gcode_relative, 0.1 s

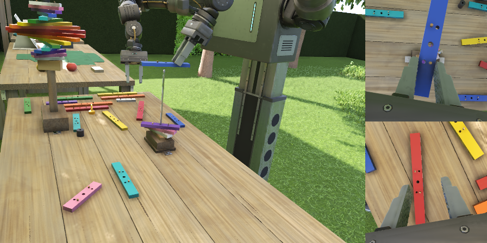R 383 -293 134, 19 37 -91, 89 -45 0, 42. L 470 81 288, 46 -20 -87, -41 -91 0, 23. Base. Camera 1033 739 427, -63 -69 -36, -76 65 9

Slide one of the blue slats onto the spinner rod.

T2 G91 G1 X-4.0 Y-7.8 Z-2.5 A0.0 B0.0 C0.3 S0.0
